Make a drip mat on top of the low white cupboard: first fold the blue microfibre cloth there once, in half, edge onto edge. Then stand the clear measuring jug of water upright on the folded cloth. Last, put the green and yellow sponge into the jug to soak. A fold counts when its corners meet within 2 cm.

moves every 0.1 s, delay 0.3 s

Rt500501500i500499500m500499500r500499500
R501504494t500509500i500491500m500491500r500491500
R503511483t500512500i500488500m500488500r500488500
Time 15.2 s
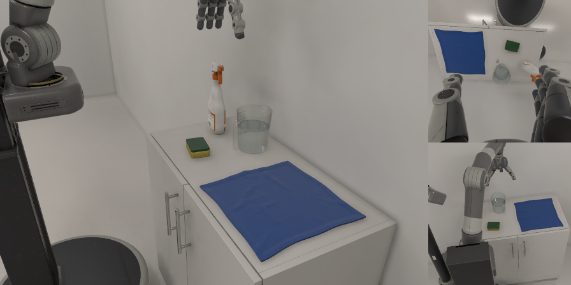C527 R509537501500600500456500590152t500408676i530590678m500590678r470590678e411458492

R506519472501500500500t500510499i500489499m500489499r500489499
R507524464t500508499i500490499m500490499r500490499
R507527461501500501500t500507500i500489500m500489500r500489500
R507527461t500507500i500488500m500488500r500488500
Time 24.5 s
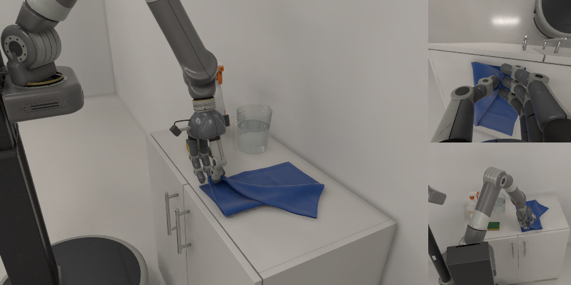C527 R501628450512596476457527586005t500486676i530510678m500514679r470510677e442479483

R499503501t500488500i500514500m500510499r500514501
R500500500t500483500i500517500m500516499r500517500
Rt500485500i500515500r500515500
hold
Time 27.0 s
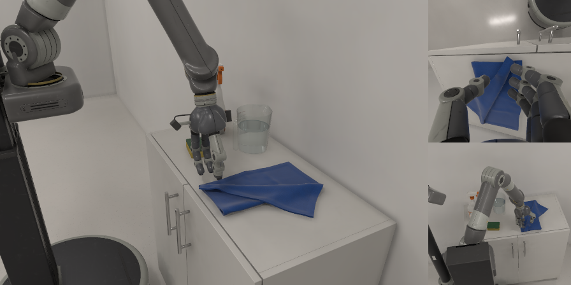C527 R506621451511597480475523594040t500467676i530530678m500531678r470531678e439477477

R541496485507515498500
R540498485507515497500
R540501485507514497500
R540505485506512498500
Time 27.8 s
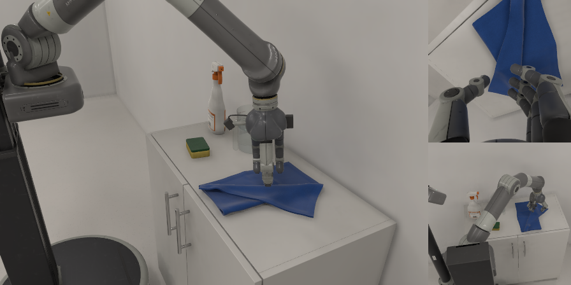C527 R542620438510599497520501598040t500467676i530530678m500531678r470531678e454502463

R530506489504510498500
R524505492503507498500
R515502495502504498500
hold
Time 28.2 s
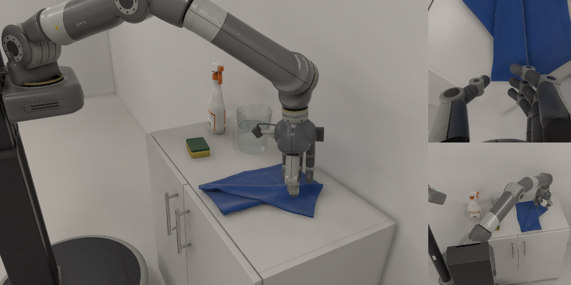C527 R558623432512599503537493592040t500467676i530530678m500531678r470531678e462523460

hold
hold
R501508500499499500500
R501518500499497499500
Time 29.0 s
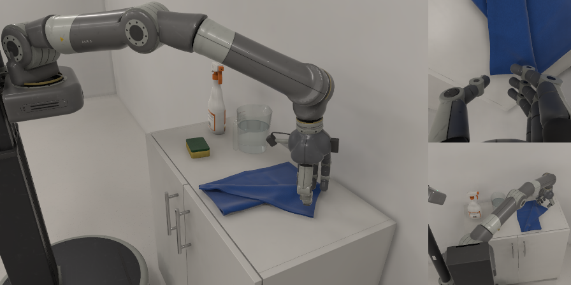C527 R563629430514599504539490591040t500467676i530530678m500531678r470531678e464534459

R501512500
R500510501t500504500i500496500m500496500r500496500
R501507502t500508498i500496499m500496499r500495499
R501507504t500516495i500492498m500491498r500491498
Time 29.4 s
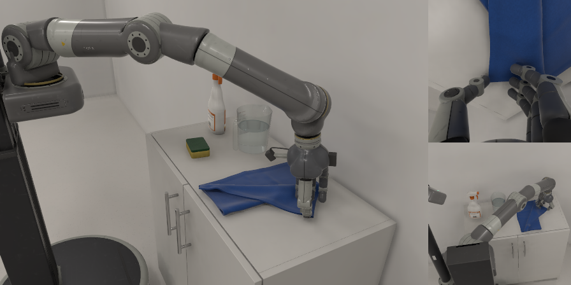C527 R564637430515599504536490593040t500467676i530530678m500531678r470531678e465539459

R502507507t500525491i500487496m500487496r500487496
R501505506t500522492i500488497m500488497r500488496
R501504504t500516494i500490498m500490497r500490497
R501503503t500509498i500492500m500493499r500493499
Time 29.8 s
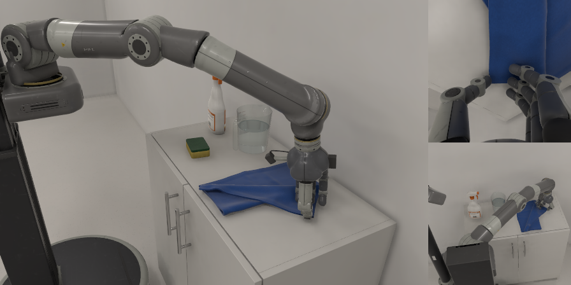C527 R564638431515599504536491593023t500477673i530524676m500524677r470524677e465540459

R501503504t500508498i500494500m500492499r500494500
R501502504t500508497i500495500m500491498
R501503503t500510496i500496500m500489497r500495499
R501503503i500497500m500488497
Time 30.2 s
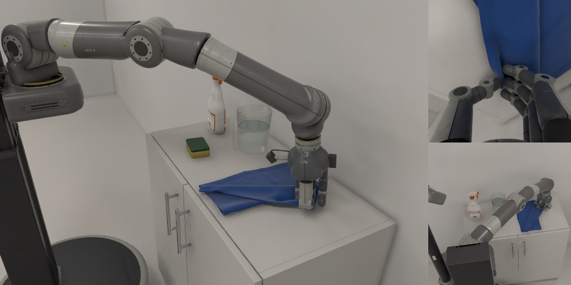C527 R565639434515599505536490593001t500492669i530512673m500517676r470511674e465540460

Rt500511496i500497501r500497500
R500501501m500487497r500497500
R499493504499499500500t500512495i500498501
R499484508498497500500t500512494i500497500m500485496r500497500
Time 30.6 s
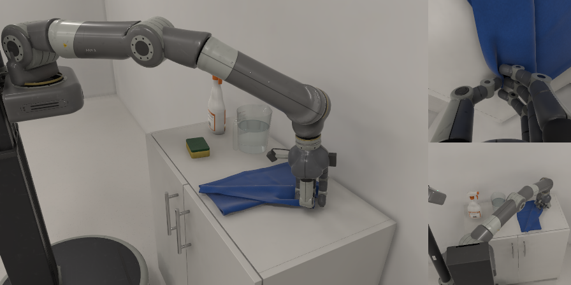C527 R566639435515599505536490593001t500493670i530507672m500517677r470506673e466541461

R500473514497495500500t500510495i500498500m500486496r500499500
R499468519496492501500t500506498i500501501m500488497r500502501
R498469524494489501500t500501501i500504503m500491498r500505503
R497473528493487501500t500499501i500505503m500492498r500505503
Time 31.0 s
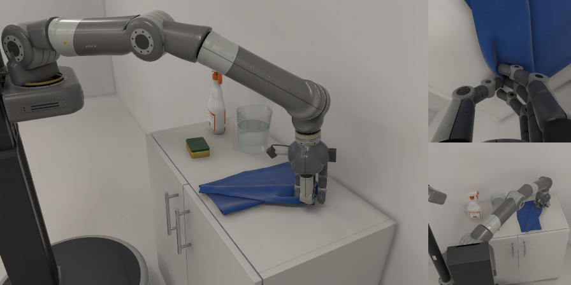C527 R565634437515599503533492594000t500494671i530504674m500517678r470503674e465532463

R497477531493486501500t500499501
R498481530493486501500t500498501m500493498r500502501
R498485525493487501500t500498502i500502501m500494499r500502501
R498488520495490500500t500498502m500495499r500502501
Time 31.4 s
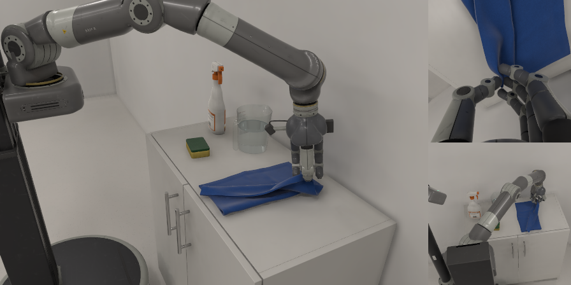C527 R565621449514599497516501599001t500492673i530508676m500517679r470508676e464517471

R499493511497495500500
R500498503
Rm500496499
hold
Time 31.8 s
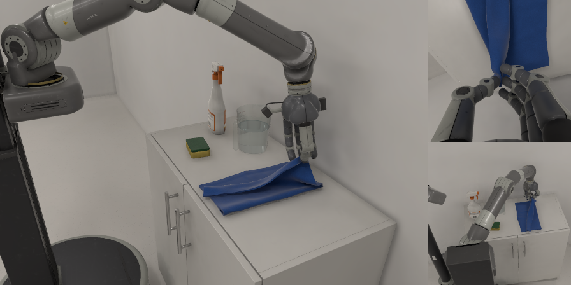C527 R564615459515598490498510599002t500489675i530510677m500514679r470510677e462510478

hold
hold
Rm500497499
R499501502500499500500t500499500
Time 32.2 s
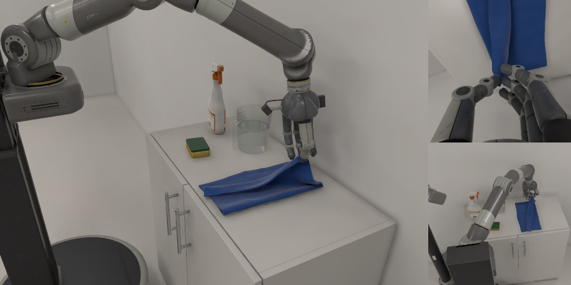C527 R564615459515598490498511599002t500488675i530510677m500513679r470510677e463510478

R498504512497494501500
R498508523495490501500
R497513532493487501500m500498499
R496515534492485501500t500501500
R496517531493487501500
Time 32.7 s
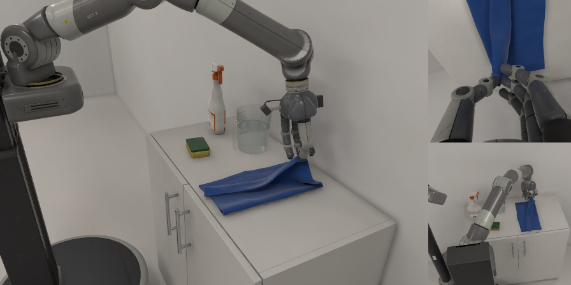C527 R564617464515598487490514598003t500487676i530510677m500513679r470510677e463509481

R496518526494489500500
R497520522495491500500
R498520519496493500500
R498519517497494501500
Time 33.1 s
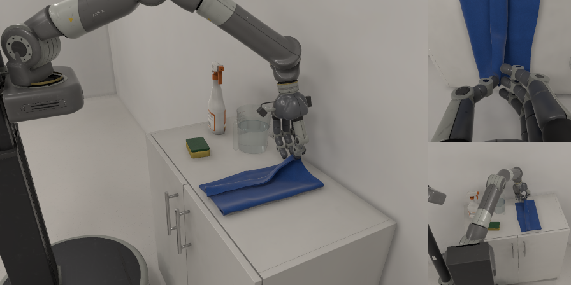C527 R562624478517596480470524592003t500487676i530510677m500512679r470510677e464509491

R498515515497494501500
R499509509
hold
hold
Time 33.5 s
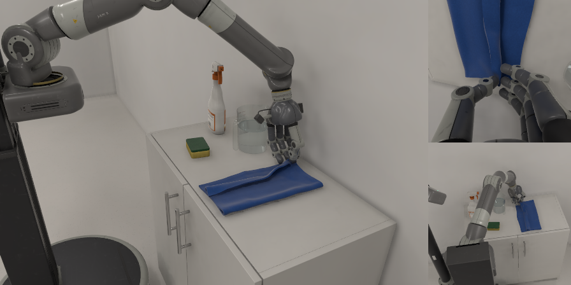C527 R561632485518595477460529587002t500487676i530510677m500512679r470510677e465513497

hold
hold
hold
hold
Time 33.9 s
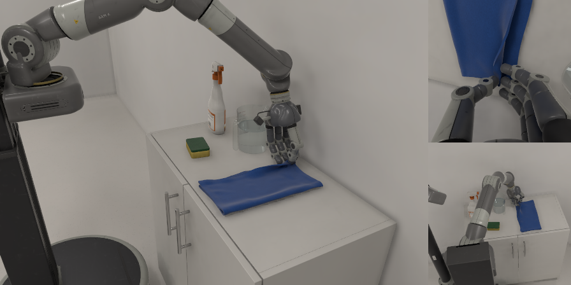C527 R561633486518595476460529587002t500486676i530510677m500512679r470510677e466513497

hold
Ri500501501
Rt500496500i500506501m500503500r500505501
Rt500487500i500514501m500512500r500514501
Rt500482500i500518500m500517500r500518501
Rt500485500m500515500r500515500
hold
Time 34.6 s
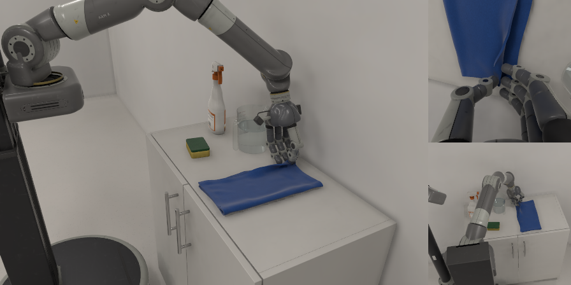C527 R561633486519595476460529587010t500483676i530516678m500516678r470515678e466513497

hold
hold
Ri500501500
hold
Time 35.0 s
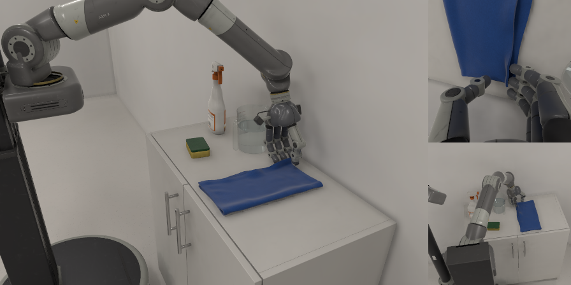C527 R561633486519595476460529587040t500468676i530530678m500531678r470530678e466513497

hold
R499488499501500499500t500492500i500508500m500507500r500508500
R498474498502499498500t500484500i500516500m500515500r500516500
R496462498503499498500t500477500i500523500m500522500r500523500
R495457498503499499500t500473500i500526500m500526500r500526500
R495453497503499499500t500471499i500527499m500527499r500527499
R493453500504499498500t500474499i500526499m500527499r500522499
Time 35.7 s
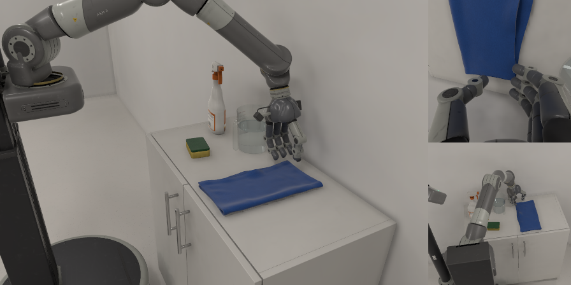C527 R561625485521595478460528587059t500458676i530541679m500541679r470541678e462505495

R486456505507498496500t500479500i500516500m500517500r500518500
R479461512510496494500i500513499m500513499r500512500
R471468518512496493500t500491500i500507500r500509500
R465476524513495492500
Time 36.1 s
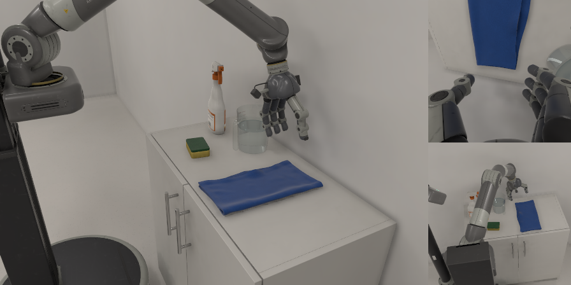C527 R558605485525596485459525588124t500427676i530574678m500574679r470572678e452489490

R462487529514494491500t500496499
R460496531515495491500t500498499m500501500
R461503531514495492500
R464507530513495493500
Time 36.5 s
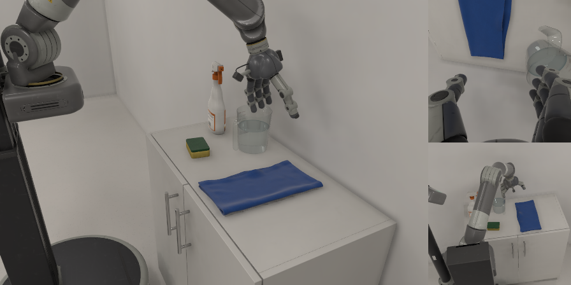C527 R545592495537593504455515588144t500416676i530584678m500583678r470584678e434473482

R472508524511496495500
R481505517508497496500
R490503509505498498500
R497502503
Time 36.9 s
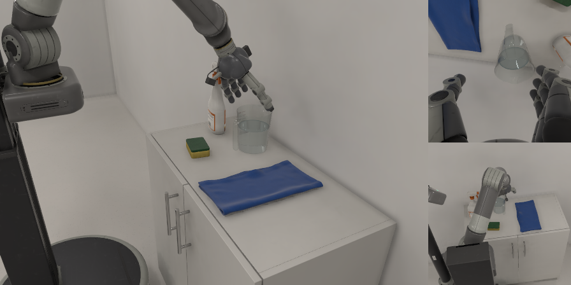C527 R528593509547585524451504587146t500415676i530584678m500584678r470584678e424468471

hold
hold
R505509505t500501500m500499500
R512519509t500505502i500499501m500497501r500498501
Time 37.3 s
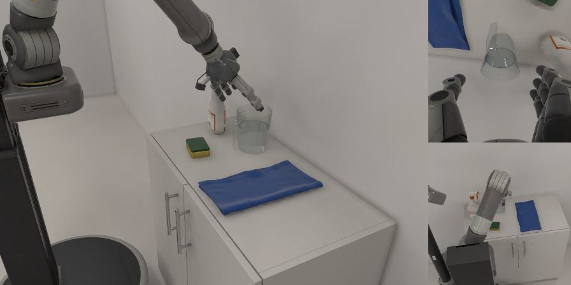C527 R525594512549582529449500586146t500414676i530584678m500584678r470584678e423469467

R517527511t500502500i500498500m500498500r500498500
R518529512t500504501i500498500m500498501r500498500
R517529512t500507502i500496501m500496501r500497501
R515528510t500501500i500498500m500497500r500498500
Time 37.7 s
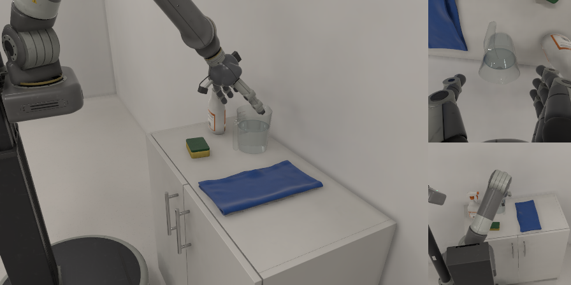C527 R528600515549582530448500586142t500417676i530583679m500582678r470583679e431474469

R509524506t500501499i500497499m500497499r500497499
R504519503t500500498i500498499m500497499
R501510501t500502499i500497499r500497499
Rt500503501i500498501m500497501r500498501
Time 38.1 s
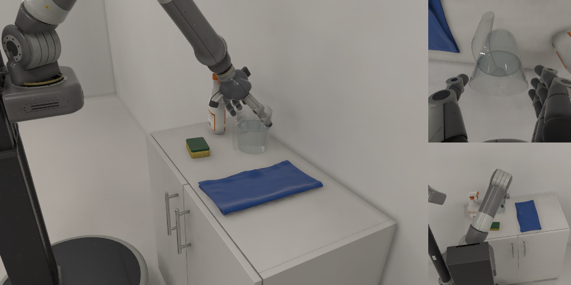C527 R535613520549582530448499586134t500420677i530579679m500578679r470580679e443483472

Rt500512502i500493501m500493501r500493501
Rt500505500i500495500m500496500r500495500
Rt500508499i500490499m500490499r500490499
Rt500506498i500490499m500490499r500490499
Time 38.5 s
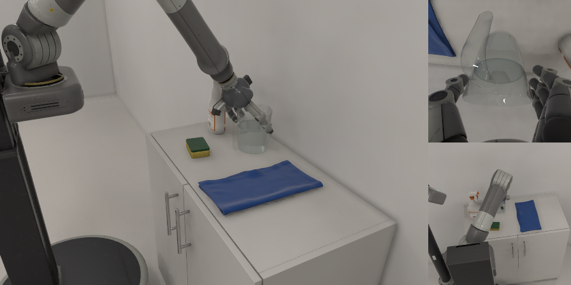C527 R536617520549582530449500586129t500422676i530576679m500575678r470576678e444484472

Rt500506499i500489500m500489500r500489500
Rt500493500i500488500m500487500r500487500
Ri500488500m500500501r500488500
Rt500510501i500498500m500495500r500498500
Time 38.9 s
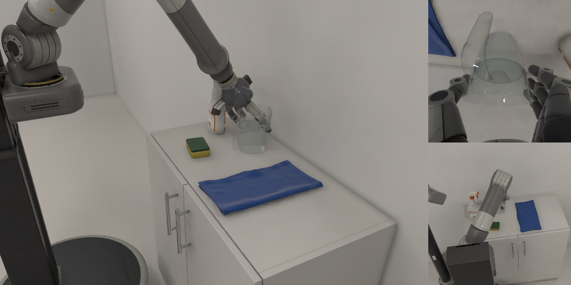C527 R536616520549582530449500586110t500431676i530564678m500564678r470564678e444484472

Rt500526501i500497500m500492500r500497500
R501498499t500535500i500494500m500485500r500494500
R500491499t500529500i500489500m500483500r500490500
R500483499t500529499i500482500m500476500r500482500
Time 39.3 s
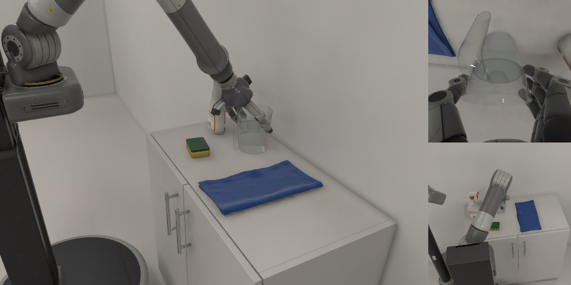C527 R536617520549582530449500586111t500427676i530558678m500562678r470557678e444484472

R500476497t500527499m500474499r500481499
R498473496
R499475496
R500480497
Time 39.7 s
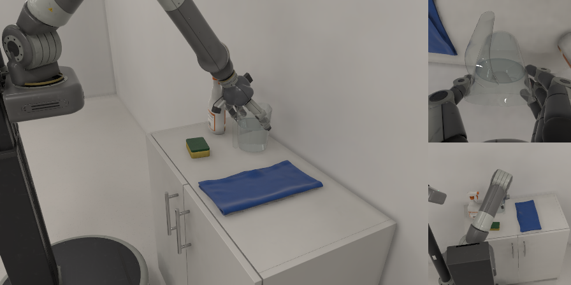C527 R536612520549582530449500586107t500434676i530560678m500564678r470559678e441481472

R500489498
hold
hold
R499497500
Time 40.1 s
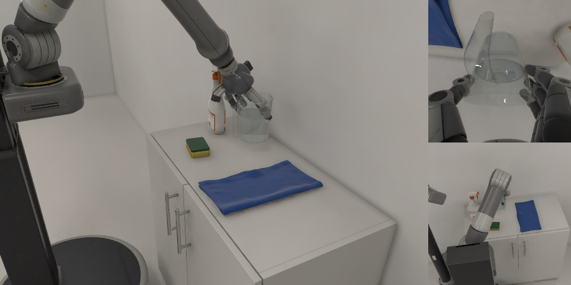C527 R536604518549582529449500586107t500434676i530559678m500564678r470559678e437477471

hold
hold
R499497490
R499497479
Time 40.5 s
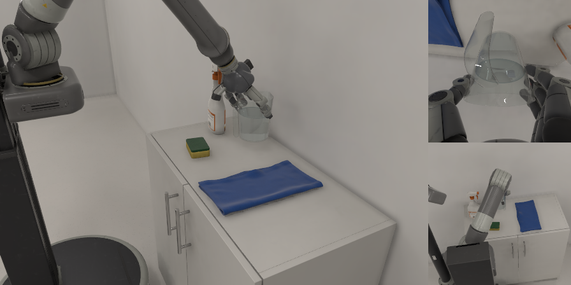C527 R536603518549582530449500586107t500434676i530559678m500564678r470559678e437477471

R499496467
R500496461
R500497457
R499497455e488507470
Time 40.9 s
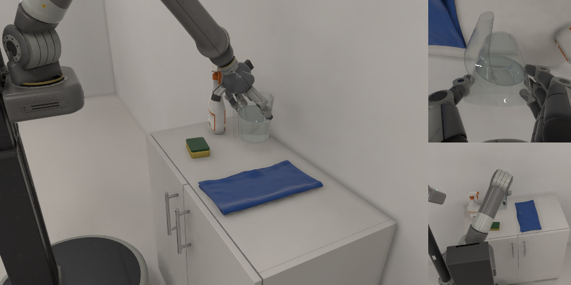C527 R536603512549582529449500586107t500434676i530559678m500564678r470559678e435478464

R499497454
R499498455
R499499455
R499501455
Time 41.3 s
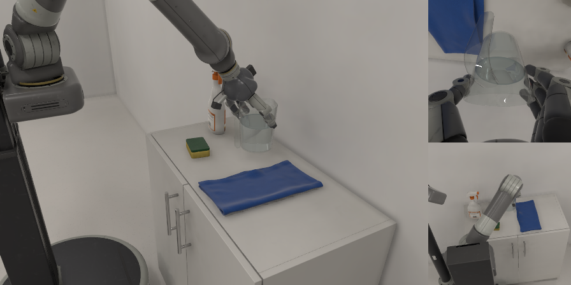C527 R536603493549582530449500586107t500434676i530559678m500564678r470559678e429481450

R499501456
R499502459
R499507468
R499513479
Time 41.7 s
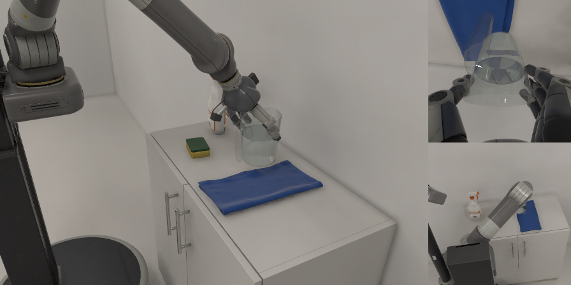C527 R536604472549582530448500586107t500434676i530559678m500564678r470559678e424487438

R499516489
R499516495
R499513499
R500510501t500521500i500487500m500482500r500487500
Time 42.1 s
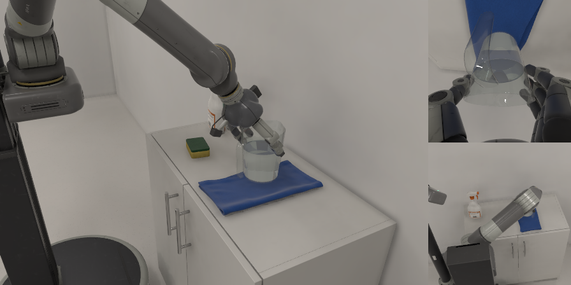C527 R535609460549582530448500586107t500434676i530559678m500564678r470559678e423493431

R500505501t500507500i500496500m500494500r500496500
Rt500499500i500501500m500501500r500501500
Rt500498500i500502500m500502500r500502500
Rt500498500i500503500m500503500r500503500
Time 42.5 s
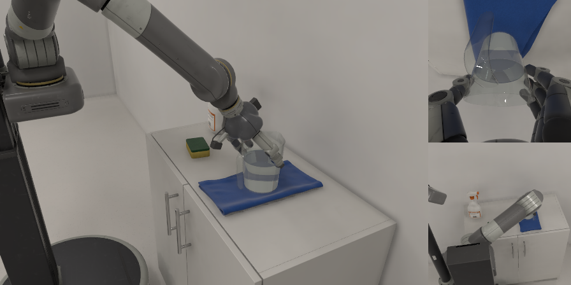C527 R536615459549582530448500586107t500433675i530559678m500564678r470559678e425497430

R499500500t500497500i500504500m500504500r500504500
Rt500491501i500514500m500511500r500515500
Rt500485500i500516500m500513500r500516500
Rt500489501m500509500r500513500
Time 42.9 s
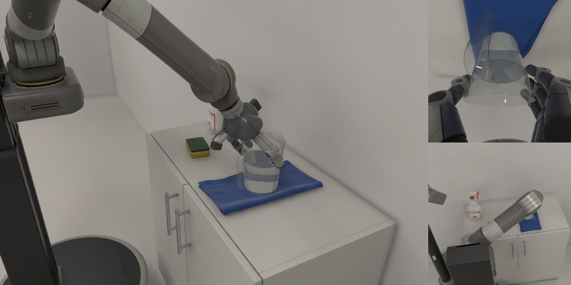C527 R536615459549582530449500586113t500430675i530562678m500567678r470562678e425496430

R500500500t500495500
Ri500502500
Rt500501500
hold
